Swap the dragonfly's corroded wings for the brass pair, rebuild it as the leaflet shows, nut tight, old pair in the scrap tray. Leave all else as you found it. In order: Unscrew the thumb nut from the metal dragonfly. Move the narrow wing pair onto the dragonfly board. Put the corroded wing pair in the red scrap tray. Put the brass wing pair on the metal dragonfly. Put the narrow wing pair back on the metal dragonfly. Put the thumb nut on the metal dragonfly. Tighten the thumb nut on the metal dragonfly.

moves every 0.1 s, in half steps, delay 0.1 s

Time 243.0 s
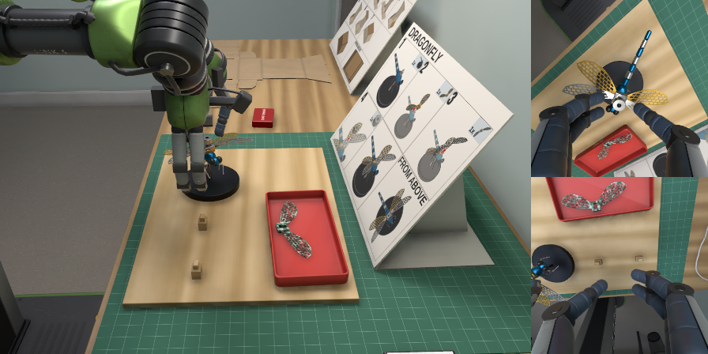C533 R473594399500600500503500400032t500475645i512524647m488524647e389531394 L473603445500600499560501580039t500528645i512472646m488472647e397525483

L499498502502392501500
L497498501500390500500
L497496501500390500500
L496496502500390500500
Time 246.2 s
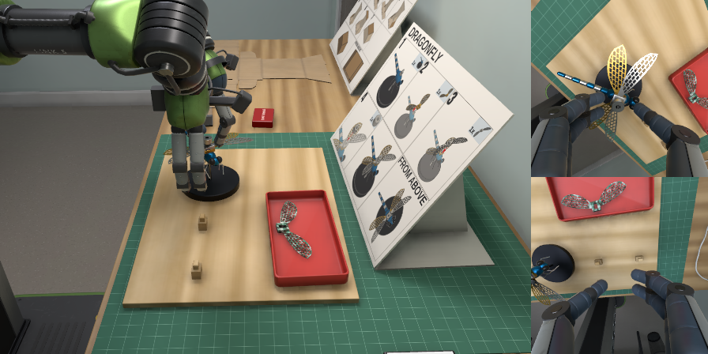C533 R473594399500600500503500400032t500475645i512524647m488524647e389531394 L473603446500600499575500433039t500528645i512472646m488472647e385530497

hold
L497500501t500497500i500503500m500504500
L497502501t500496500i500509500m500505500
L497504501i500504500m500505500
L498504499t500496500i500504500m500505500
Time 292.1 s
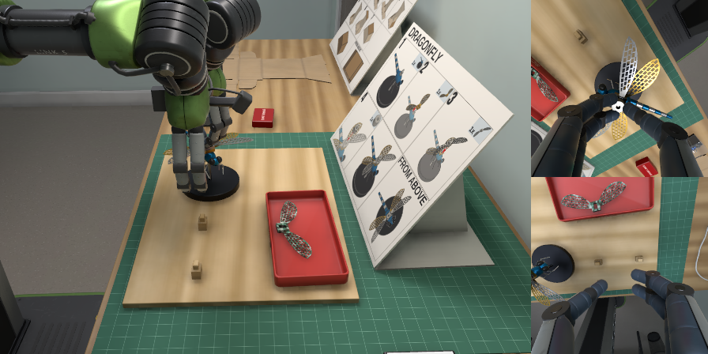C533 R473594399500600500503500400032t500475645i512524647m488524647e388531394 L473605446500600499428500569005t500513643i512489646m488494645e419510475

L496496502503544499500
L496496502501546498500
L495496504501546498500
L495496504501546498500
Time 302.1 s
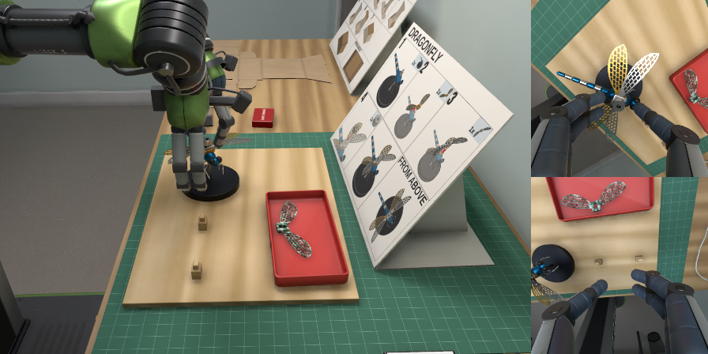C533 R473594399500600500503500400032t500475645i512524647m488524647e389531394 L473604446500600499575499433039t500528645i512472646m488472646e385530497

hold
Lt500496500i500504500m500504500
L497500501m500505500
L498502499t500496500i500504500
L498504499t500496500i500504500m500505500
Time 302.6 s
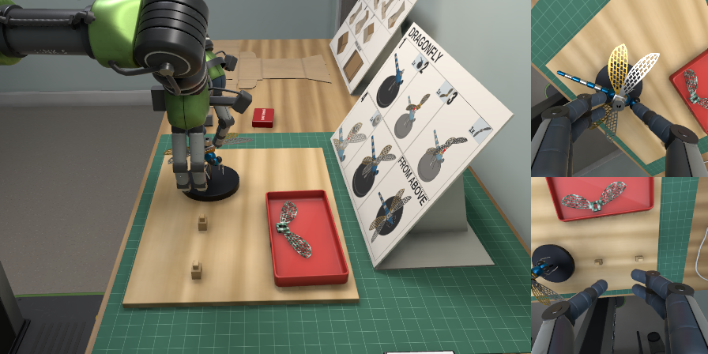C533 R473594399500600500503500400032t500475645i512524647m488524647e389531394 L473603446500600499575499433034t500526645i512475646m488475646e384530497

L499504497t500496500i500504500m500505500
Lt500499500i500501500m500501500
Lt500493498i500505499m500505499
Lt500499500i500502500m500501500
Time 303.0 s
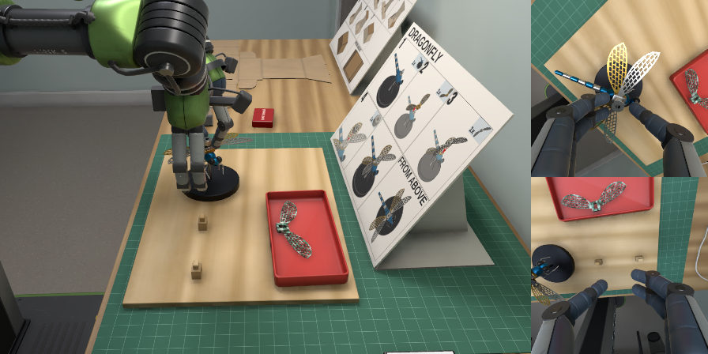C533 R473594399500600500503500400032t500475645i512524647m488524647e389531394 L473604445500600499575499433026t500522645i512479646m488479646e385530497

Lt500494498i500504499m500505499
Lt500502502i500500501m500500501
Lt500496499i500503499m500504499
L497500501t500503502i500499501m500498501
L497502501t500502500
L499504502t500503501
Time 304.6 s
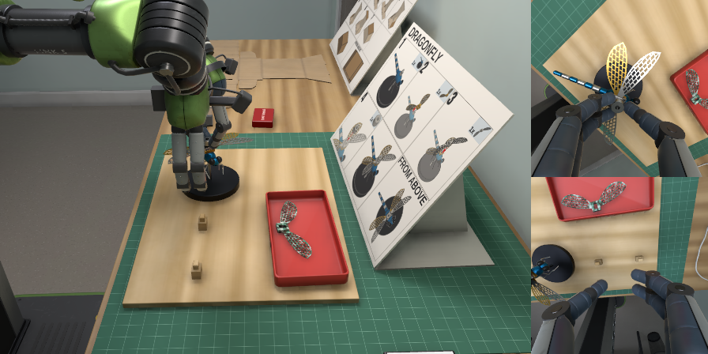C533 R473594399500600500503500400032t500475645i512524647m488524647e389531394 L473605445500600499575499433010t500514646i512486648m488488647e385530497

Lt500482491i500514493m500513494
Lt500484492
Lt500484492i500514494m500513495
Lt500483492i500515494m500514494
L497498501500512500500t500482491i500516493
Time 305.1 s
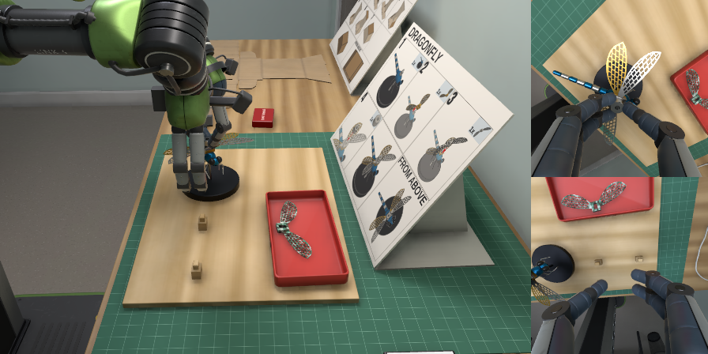C533 R473594399500600500503500400032t500475645i512524647m488524647e389531394 L473605445500600499575500433007t500512645i512487646m488489646e385530497

L497498501500524500500
L497496501500534500500
L497496501501538498500
L497496501501538498500
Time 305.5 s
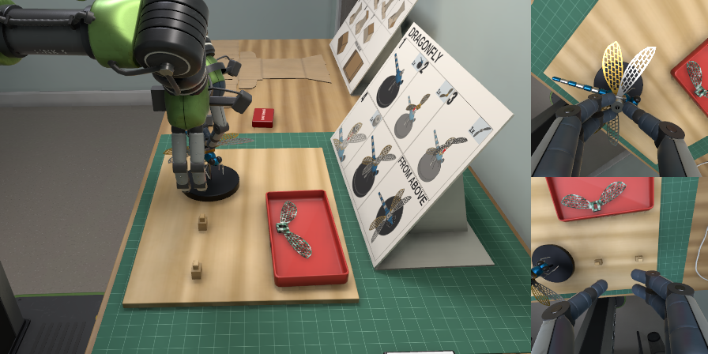C533 R473594399500600500503500400032t500475645i512524647m488524647e389531394 L473605445499600500565500424007t500512645i512487647m488490646e386530497

L496496502498540499500t500480490i500519492m500514494
L498496503498540499500t500478488i500522490m500515493
L499496502498542499500t500476486i500524489m500516492
L499496502500542500500t500476487m500513494
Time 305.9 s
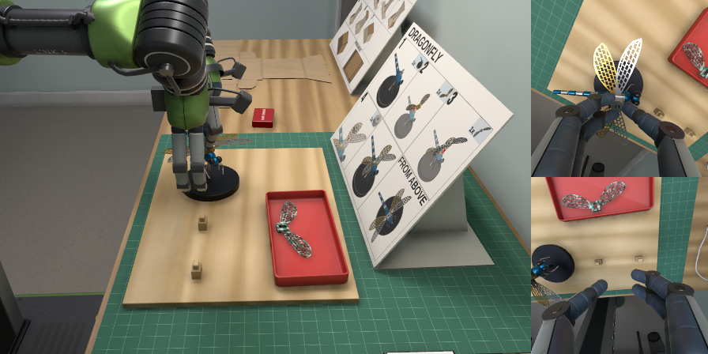C533 R473594399500600500503500400032t500475645i512524647m488524647e389531394 L472605445500600500546500411005t500511644i512486647m488494645e388530497

L502494501500542500500t500479489i500523489m500507496
L502496501498544499500t500478489i500526488m500505498
L502496501498544499500t500480489i500524489m500499501
L500498500498546499500t500481490i500524489m500498501
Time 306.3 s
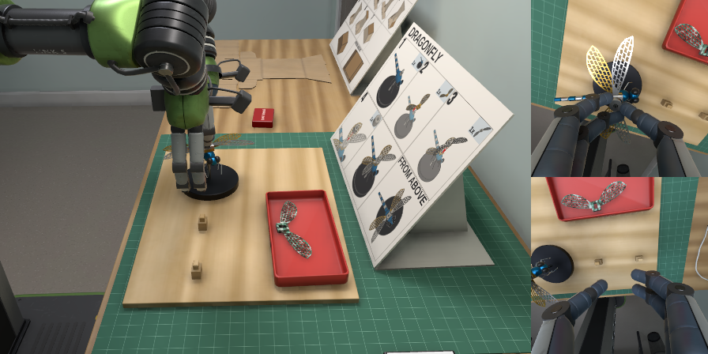C533 R473594399500600500503500400032t500475645i512524647m488524647e389531394 L472605445500600500523500403001t500509644i512483648m488500642e391529496

L500498500498546499500t500483491m500498501
L500498500498546499500t500485492i500525489m500497501
L502498501498546499500
L502498501497546501500i500529487
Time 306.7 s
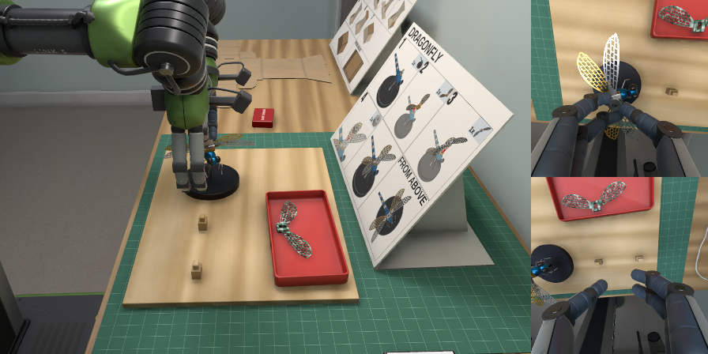C533 R473594399500600500503500400032t500475645i512524647m488524647e389531394 L472605445500600501498501400002t500508643i512480648m488498643e395528495

L502498501497546501500t500485492i500532485
L500498500497546501500i500534483m500499501
L498498499500548500500t500484491i500533484
L498498499500548500500i500532485
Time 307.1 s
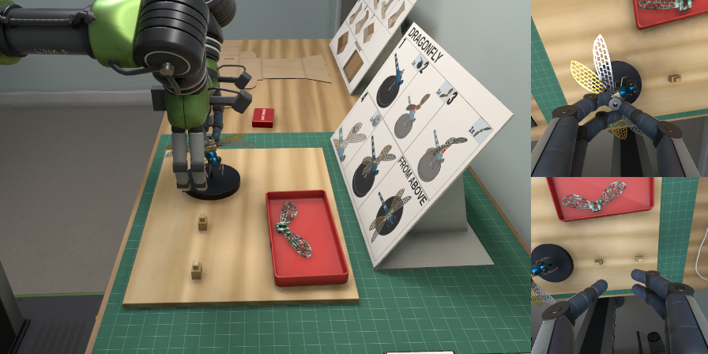C533 R473594399500600500503500400032t500475645i512524647m488524647e389531394 L472605446500600500472500404003t500508643i512480648m488497643e399526494

L497498498499548502500t500486493i500530486m500508495
L498498499497548501500
L498496499497548501500i500531485
L498496499498546499500
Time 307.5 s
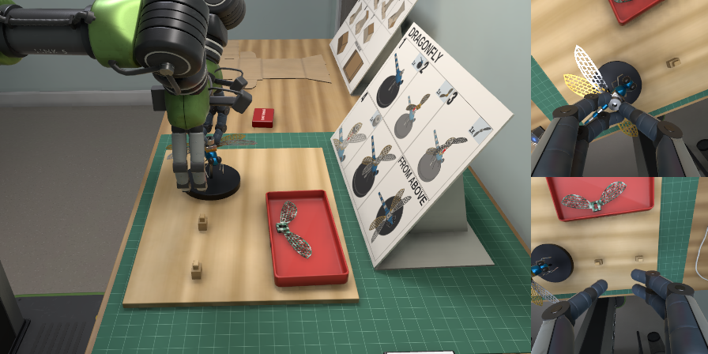C533 R473594399500600500503500400032t500475645i512524647m488524647e389531394 L472605446500600500447500415000t500508643i512481648m488501641e404524492

L498498499500546500500m500505498
L498496499500546500500
L498498499500546500500
L498498499500546500500m500504498
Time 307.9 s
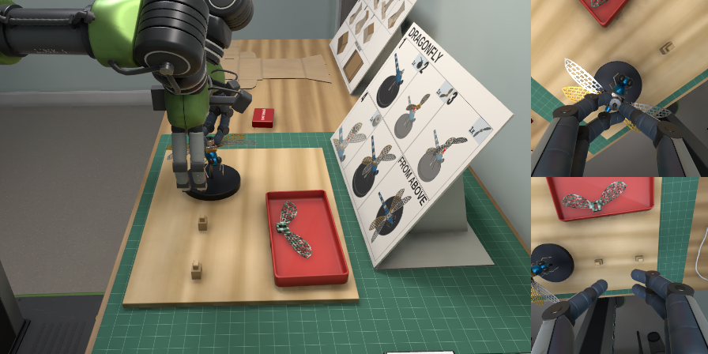C533 R473594399500600500503500400032t500475645i512524647m488524647e389531394 L472605446500600500426500432000t500508643i512482648m488501641e408521489

L500498500500546500500
L501496498502546501500t500487494m500503498
L498498499502546501500
L499498497502546501500
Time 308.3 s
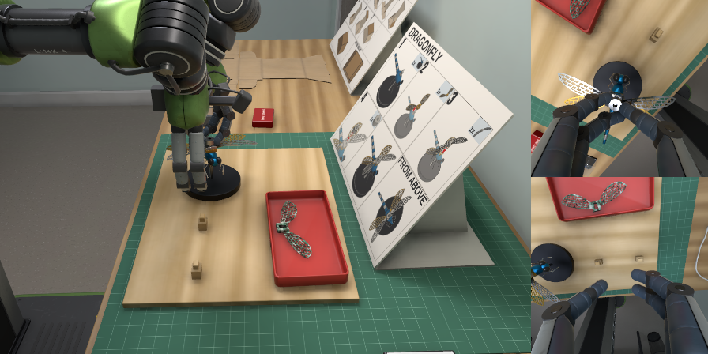C533 R473594399500600500503500400032t500475645i512524647m488524647e389531394 L472605446500600500411500454000t500508643i512482648m488501641e413518487

L498498499500544500500
L499496497500544500500
L498498499500544500500
L499498497500544500500
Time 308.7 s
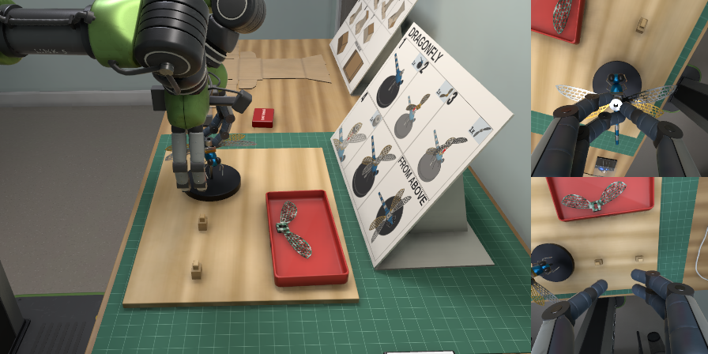C533 R473594399500600500503500400032t500475645i512524647m488524647e389531394 L472605446500600500402500478000t500509644i512483647m488502641e416515484

L498498499500542500500
L498498499500542500500
L496498500500542500500t500486494i500527487m500502499
L495498497502542501500
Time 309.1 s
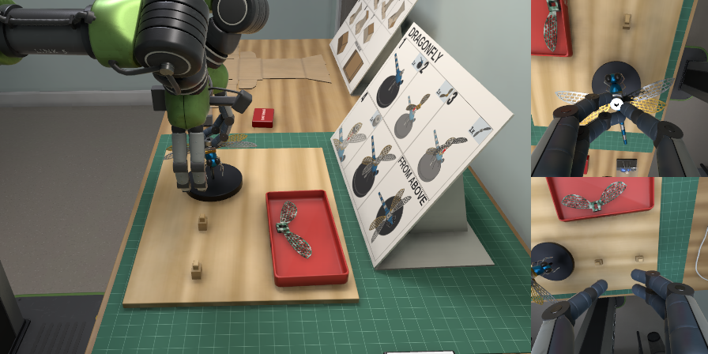C533 R473594399500600500503500400032t500475645i512524647m488524647e389531394 L473605446500600499400500502000t500510644i512483647m488502641e419513481

L494498499502542501500
L494500499502540501500t500486494i500527487
L496500500500538500500t500486494m500501500
L494500499502526501500t500487494i500527487
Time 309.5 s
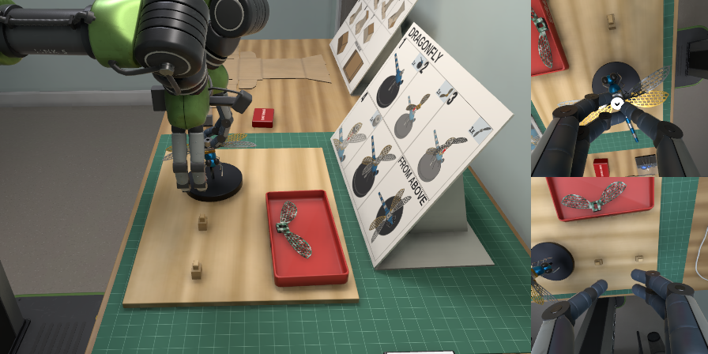C533 R473594399500600500503500400032t500475645i512524647m488524647e388531394 L473604446500600500403501525001t500510644i512482648m488502641e420511479

L493500500502516501500i500528486
hold
hold
Lt500488495m500500499
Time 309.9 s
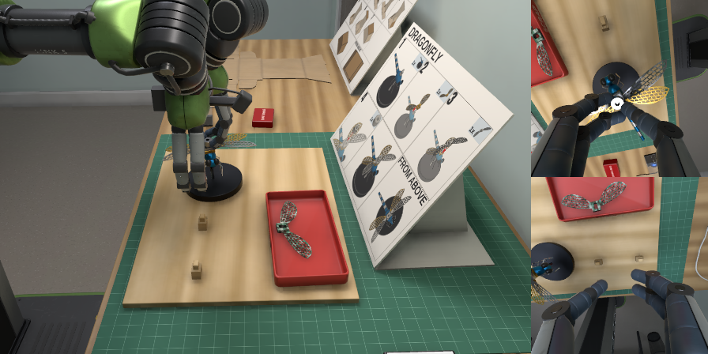C533 R473594399500600500503500400032t500475645i512524647m488524647e388531394 L473604446501600500406501533001t500510645i512482648m488502641e421510477

L493500500
hold
L494500501
L495500504t500487494i500529485m500501500
L497500505
L499500506t500486494i500530485m500502500
L497500508
Lt500487494
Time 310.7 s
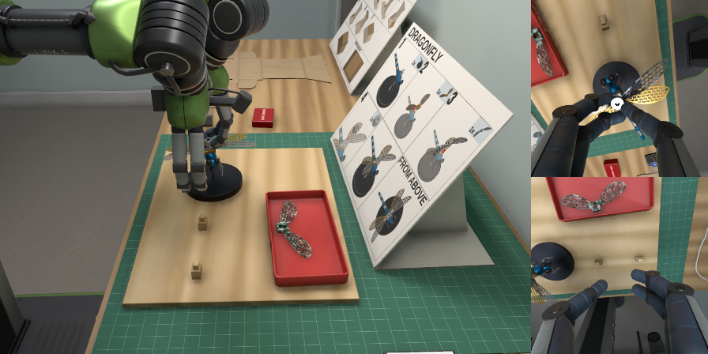C533 R473594399500600500503500400032t500475645i512524647m488524647e388531394 L473605446500600500406500533001t500510645i512482648m488502641e421510477

L496500507i500528486m500501499
Lt500489495i500527487m500500499
hold
Li500528486m500499500
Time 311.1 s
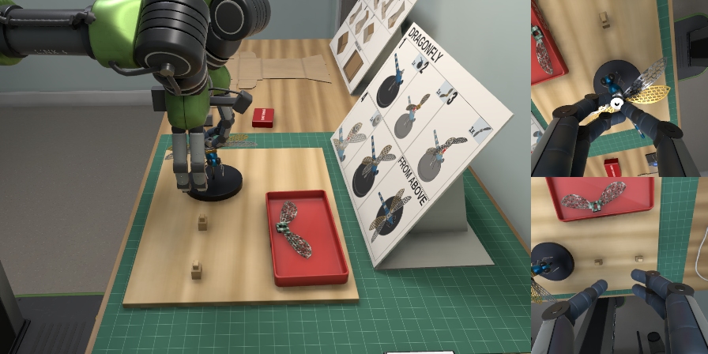C533 R474594399500600500503500400032t500475645i512524647m488524647e388531394 L474605447500600500406500533001t500510644i512482648m488502641e421509478

Lt500488495i500529486m500501500
Li500530485
Lt500487494m500502499
Lt500490496i500523490
Lt500497499i500508497m500500499
Lt500501500i500499500m500499500
Lt500502500i500498500m500497501
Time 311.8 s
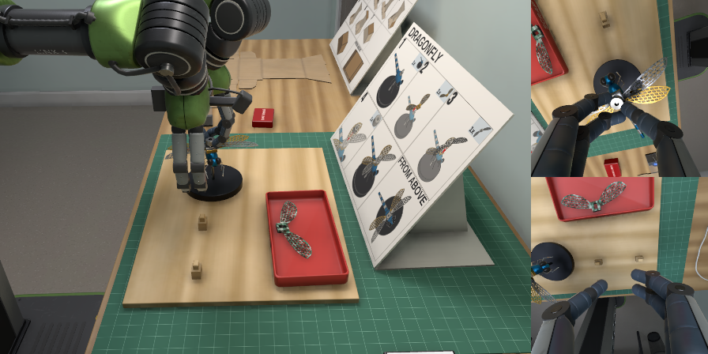C533 R473594399500600500503500400032t500475645i512524647m488524647e388531394 L474605447500600500406500534002t500510645i512481648m488502640e421509478

Lt500504500i500497500m500496501
Lt500505500i500497500m500495501
Lt500512501i500491499m500482504
Li500494499m500481504
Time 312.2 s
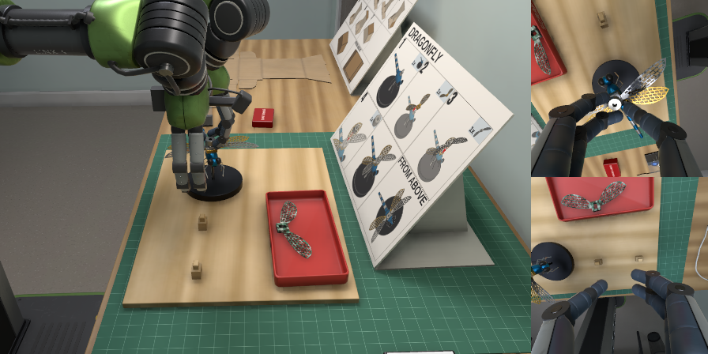C533 R473594399500600500503500400032t500475645i512524647m488524647e388531394 L473605447500600500406500534010t500515645i512477648m488498641e421509478

Li500499499m500480504
Lt500504500i500503499
Lm500494502
hold
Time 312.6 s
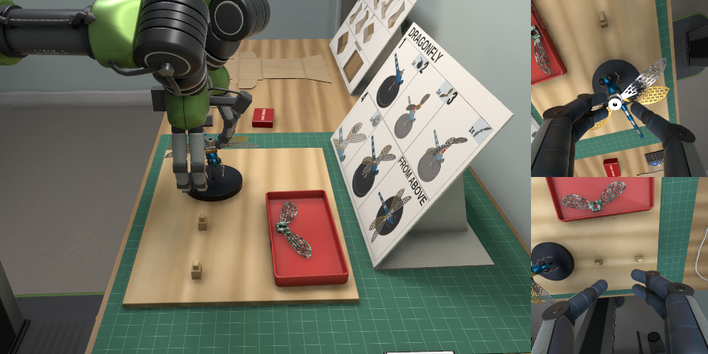C533 R473594399500600500503500400032t500475645i512524647m488524647e388531394 L473605447500600500406500534032t500524645i512475647m488477646e422509478

Li500501500
L497496501
L497494498
L496494495
L497496493
L498496496
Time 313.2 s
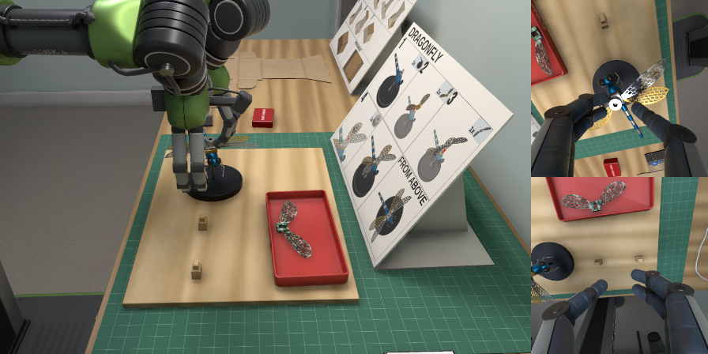C533 R473594399500600500503500400032t500475645i512524647m488524647e388531394 L473604447500600500406500534032t500525645i512476646m488476647e421509477

hold
hold
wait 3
L498500503t500499500m500502500
Lt500492498i500506499m500507498
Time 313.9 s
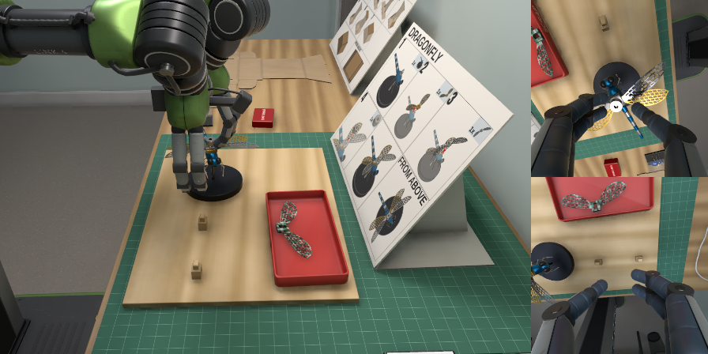C533 R473594399500600500503500400032t500475645i512524647m488524647e388531394 L473604446500600500406500534032t500525645i512476646m488476647e422509477

L499500502t500497500i500503500m500504500
L499500502t500493498i500505499m500506498
Lt500484494i500513496m500513496
L497500501t500498500i500502500m500502500
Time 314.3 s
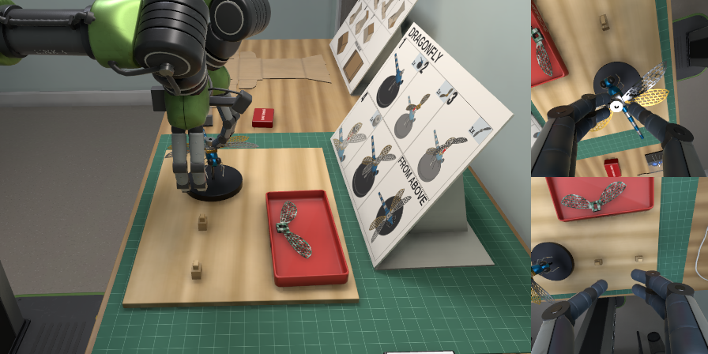C533 R473594399500600500503500400032t500475645i512524647m488524647e388531394 L474605446500600500406500534023t500520645i512480646m488481646e422508477

Lt500494498i500506498m500506498
Lt500509504i500495502m500493502
Lm500493502
Lt500508503i500495502m500492503
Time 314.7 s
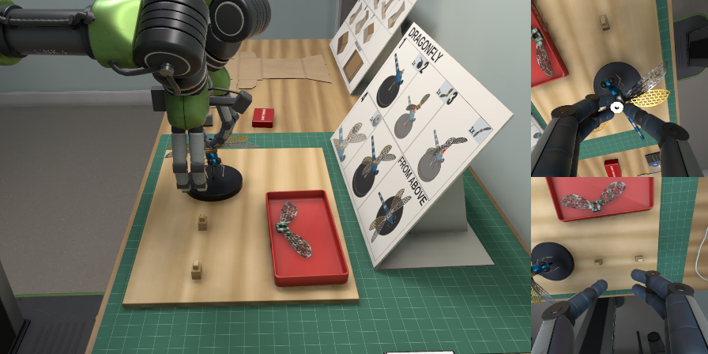C533 R473594399500600500503500400032t500475645i512524647m488524647e388531394 L474605446500600500406500534012t500514643i512485645m488486645e423508476

Lt500497501i500503501m500498501
hold
Lt500494500i500505500
Lt500494500i500506500
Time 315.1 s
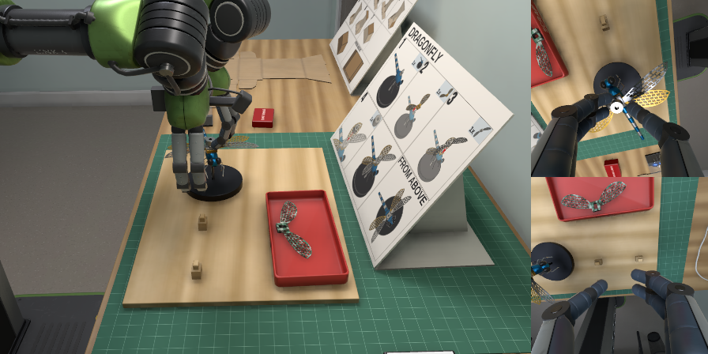C533 R473594399500600500503500400032t500475645i512524647m488524647e388531394 L474605446500600500406500534019t500517646i512483647m488479647e423508476

Lt500495500i500506500
Lt500497499i500503499m500503499
Lt500489495i500508496m500510497
Lt500482490i500514493m500515495
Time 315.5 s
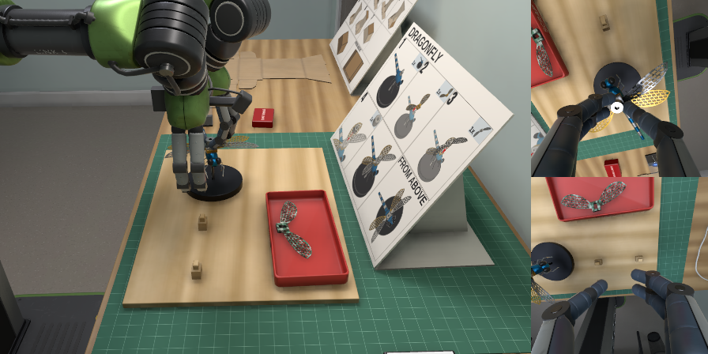C533 R473594399500600500503500400032t500475645i512524647m488524647e388531394 L474605446500600500406500534013t500513646i512486648m488480647e423508476

L498498503t500481489i500516492m500515494e506490499
Lt500481490i500517492m500512495
L501496503498504499500t500482491i500517493
L499496502500514500500t500480490i500519492m500514495
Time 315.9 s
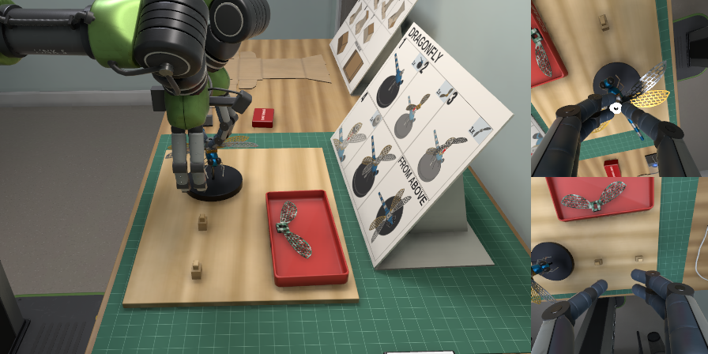C533 R473594399500600500503500400032t500475645i512524647m488524647e388531394 L473605446500600500406500534007t500510644i512487646m488486645e423507476

L496498502500524500500t500477487i500522490m500516493
L496498502500532500500t500475486i500524489m500518493
L499498502500536500500i500523489
L499498502500538500500t500477487i500521490m500515493
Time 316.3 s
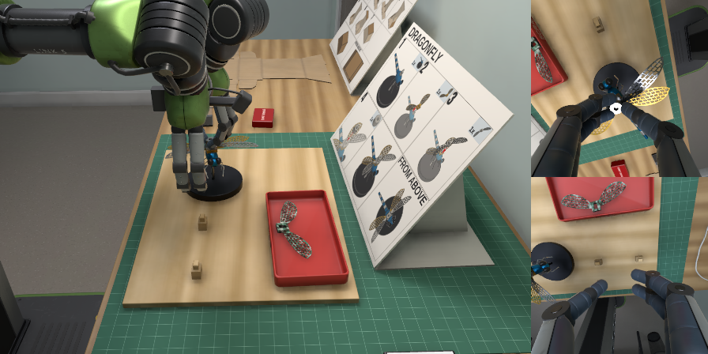C533 R473594399500600500503500400032t500475645i512524647m488524647e389531394 L473605446500600500410500544006t500510644i512488646m488487645e423507475

L499498502500540500500t500481490i500517492m500511495
L499498502500542500500t500478489i500520491m500514494
L499498502500542500500t500476486i500522489m500516493
L499498502501544498500t500475486i500523489m500517493
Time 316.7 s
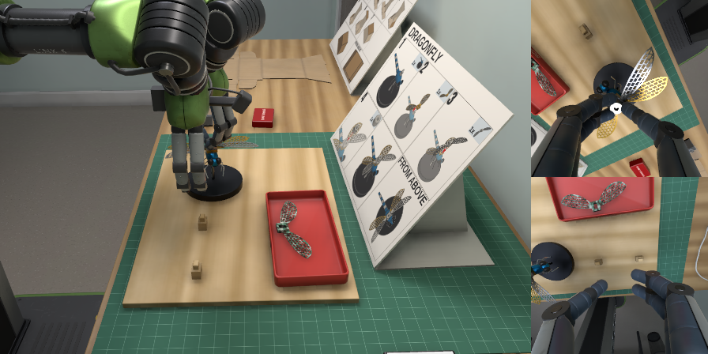C533 R473594399500600500503500400032t500475645i512524647m488524647e389531394 L474605446500600500422500563006t500511644i512488646m488487645e422507474

L499500502501544498500
L499500502501546498500
L497500501500546500500
L497500501500548500500
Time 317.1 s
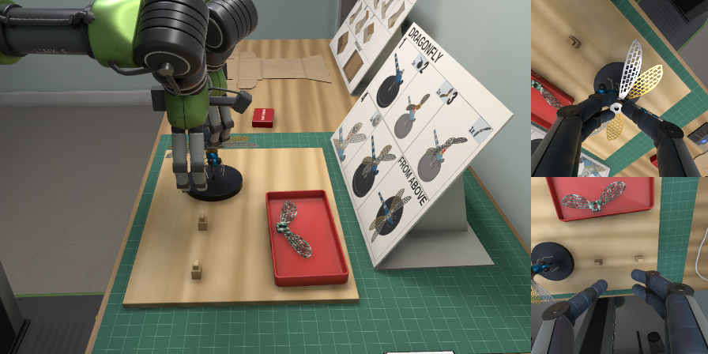C533 R473594399500600500503500400032t500475645i512524647m488524647e389531394 L474605446500600500440500580006t500511644i512487647m488488645e419509473

L497498501502548501500
L496498500502548501500
L496498500502546501500i500525487
L494500501500546500500
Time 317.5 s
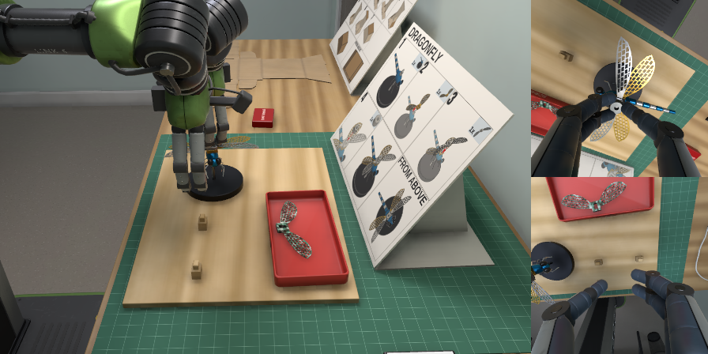C533 R474594399500600500503500400032t500475645i512524647m488524647e389531394 L474605446500600500464500593007t500511644i512486647m488488645e415512474

L494500501501546498500
L496500502501544498500
L496500502503544499500
L496500502502542501500i500528486m500515493
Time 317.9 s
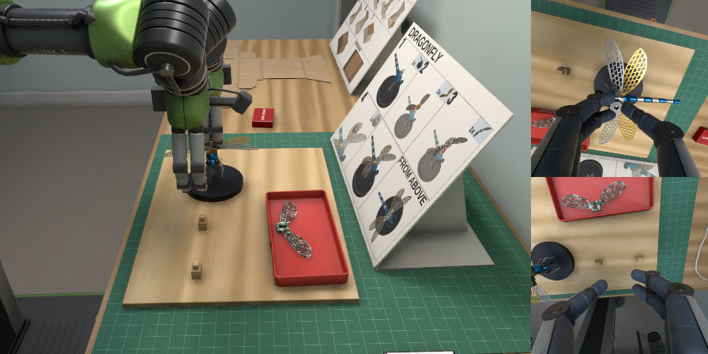C533 R473594399500600500503500400032t500475645i512524647m488524647e388531394 L474605446500600499489501599007t500510644i512485647m488488645e411515475

L494502501502542501500
L493502503502540501500i500529485m500512494
L493502503503538499500
L492502505503534499500
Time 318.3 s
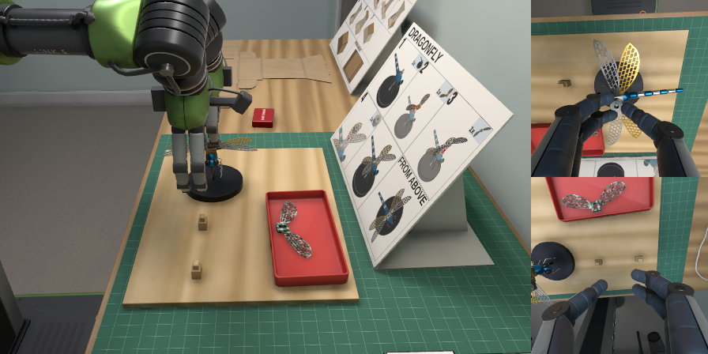C533 R473594399500600500503500400032t500475645i512524647m488524647e389531394 L475605446500600499513501599006t500510644i512484648m488491644e407518477

L494502506503528499500i500531484m500510495
hold
R498498503
hold
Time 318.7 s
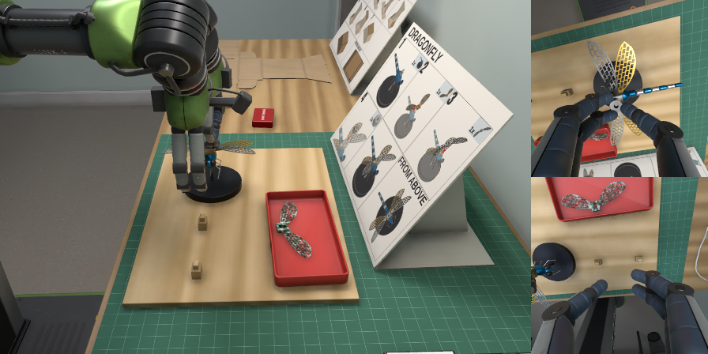C533 R473594399500600500503500400032t500475645i512524647m488524647e388531394 L475605445500600499529501596006t500510644i512483648m488491644e404520478

hold
L495500504t500477487m500509496
L493500503
L494500501
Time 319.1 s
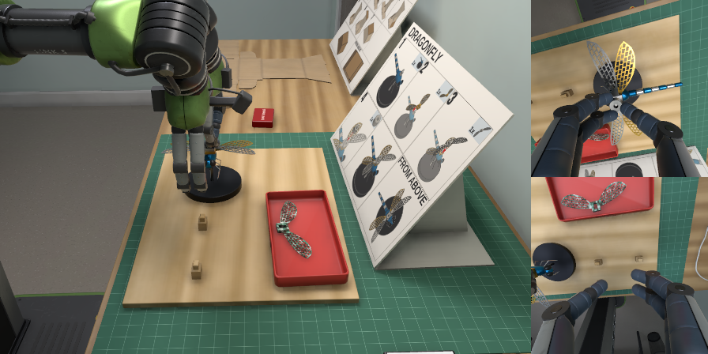C533 R473594399500600500503500400032t500475645i512524647m488524647e389531394 L475605445500600499529501596006t500509644i512482648m488491644e404520478

L496498500i500533482
hold
L497500501501502498500
hold
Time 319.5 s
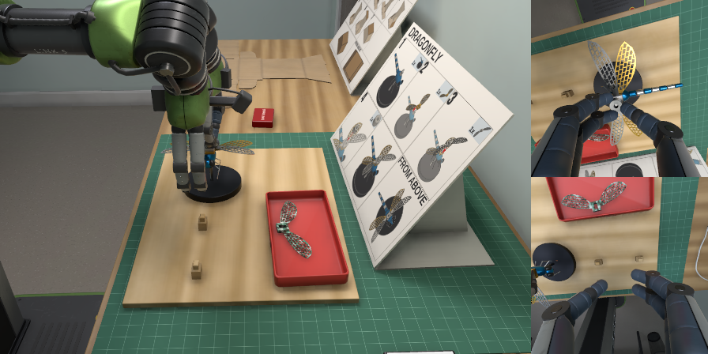C533 R473594399500600500503500400032t500475645i512524647m488524647e389531394 L474605445500600500529501596006t500510644i512483648m488492643e404519478

hold
hold
Lt500488495i500518493m500504499
Lt500501500i500501500m500501500
Lt500501500i500498500m500499500
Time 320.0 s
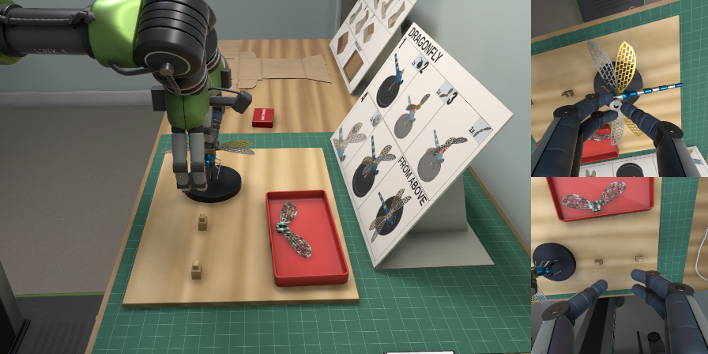C533 R473594399500600500503500400032t500475645i512524647m488524647e389530394 L474605445500600499530501595006t500510645i512483648m488491644e404520478

L494498501t500502500i500496500m500498500
Lt500502499i500495500m500496499
Lt500509500i500492500m500490501
Lt500513500i500495499m500485502
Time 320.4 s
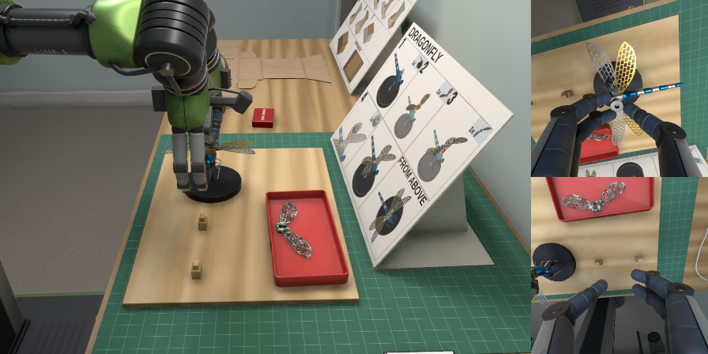C533 R474594399500600500503500400032t500475645i512524647m488524647e389531394 L474605445500600500530500595013t500514645i512479648m488488644e404520478

Lt500510501m500484503
Li500500499m500494502
hold
hold
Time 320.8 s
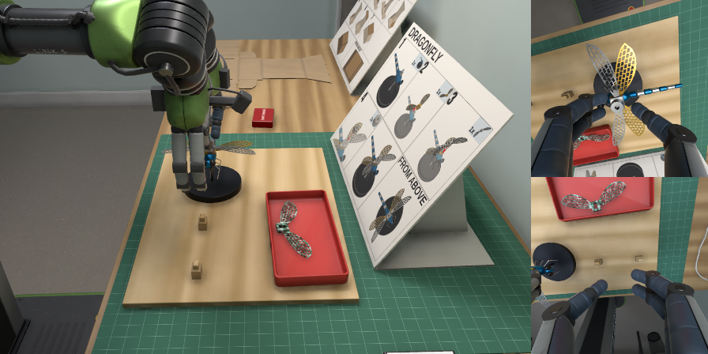C533 R473594399500600500503500400032t500475645i512524647m488524647e389531394 L474605445500600500530500595033t500525645i512476647m488475647e404520478

L497496501
hold
L496494500
hold
hold
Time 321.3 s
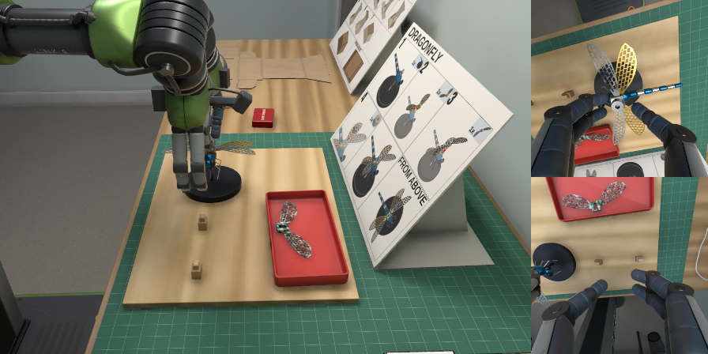C533 R473594399500600500503500400032t500475645i512524647m488524647e389531394 L474604445500600500530500595032t500525645i512476646m488476647e404520478

L496498502
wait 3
R497500501t500491501i500508500m500508500 L497496501t500503500i500498500m500498500
R496502502500502500500t500483501i500517500m500517500 L497494501500496500500
R494506501500504500500t500476501i500524500m500524500 L496494500500476500500t500502500
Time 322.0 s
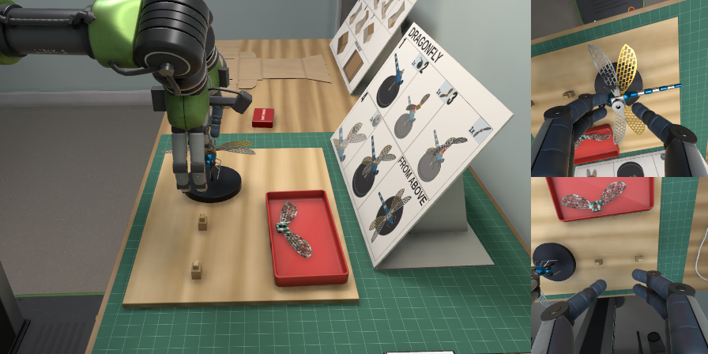C533 R473594399500600500503500400040t500471646i512528647m488528647e389531394 L474604445500600500530500595034t500526645i512475647m488475647e403520478

R492508502t500474500i500527500m500527500 L497494501500452500500
R490510501500504500500t500473499i500527499m500527499 L497496501500430500500
R490510501500506500500t500476500i500524500m500527499 L499496502500420500500
R490512501500506500500i500515500 L499498502500414500500
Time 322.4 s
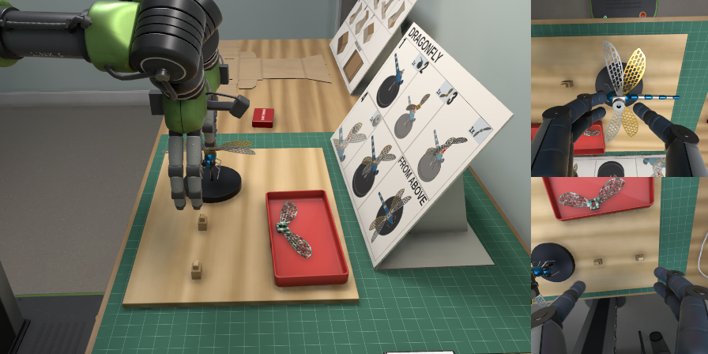C533 R472595399500600500500500400103t500439646i512559647m488559647e388531394 L473604445500600500503500600037t500528645i512474647m488474647e407518476

R489512503500508500500t500490499i500511499 L499498502500410500500
R486514503500508500500 L499498502499406502500
R486516503500508500500 L498496503499402502500
R486518503498508499500i500501500 L498496503499400502500
